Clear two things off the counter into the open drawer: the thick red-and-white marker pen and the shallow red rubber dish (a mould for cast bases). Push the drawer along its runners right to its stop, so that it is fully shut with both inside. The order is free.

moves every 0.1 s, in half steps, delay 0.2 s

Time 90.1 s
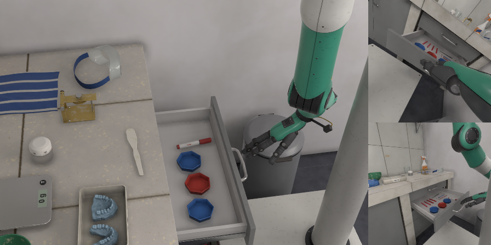C544 R589850568499600500401499483039t584619597i537673625m506685631

R498502499t498501500
R496506499
R496510499t499501500
R496510499t500500499
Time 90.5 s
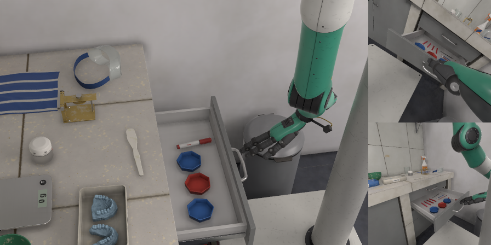C544 R589851568499600500401500483035t573627592i538677620m506689626

R496508499t498501500
R496510499t496502500
R496510499t493503500
R494508498t497501500
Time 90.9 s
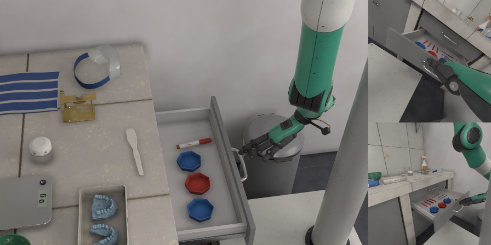C544 R588853568500600500401500483036t575627592i538677620m506689625

R493508496
R493508496t502499500
R492508498
R492506498
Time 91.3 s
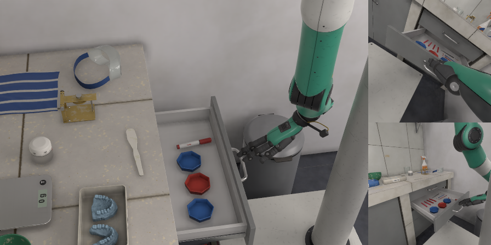C544 R587855567500600500401500483034t571629592i538677620m506689625

R492504498
R490504497
R488502497
R488502497
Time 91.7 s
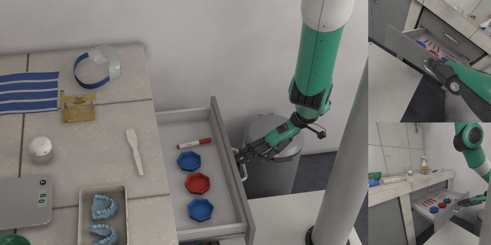C544 R585857567500600500401500483035t573628592i538677620m506689625

R488502498
R488500498
R487500496m499503498
R487500496
